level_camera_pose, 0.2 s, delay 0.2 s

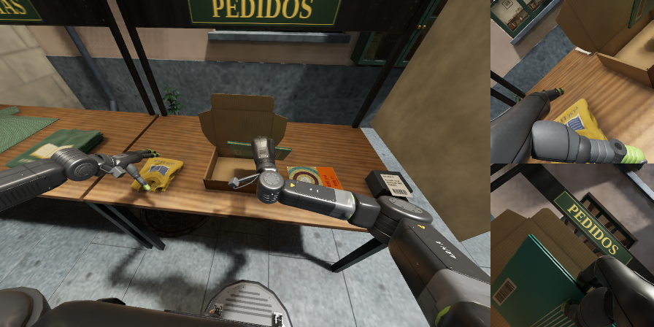R 49 412 481, 6 63 78, -15 -76 63, 3, tips 15 37 124, 18 57 125, 4 54 126, -12 52 121, -26 52 108. L -390 487 416, 4 99 13, -28 14 -95, 96, tips 80 10 105, 25 -136 106, 4 -143 111, -22 -144 99, -36 -119 90. Base. Camera 1462, 0 72 70, 100 0 0
R512603370506563578485424563003t500500500i500500500m500500500r500500500l500500500 L402622354504599513472514405096t500500500i500500500m500500500r500500500l500500500 B500500500

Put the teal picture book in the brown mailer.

R497606382506562578485423562000t504530485i502480491m500493496r500498499l498502501 Li500498498r500499498
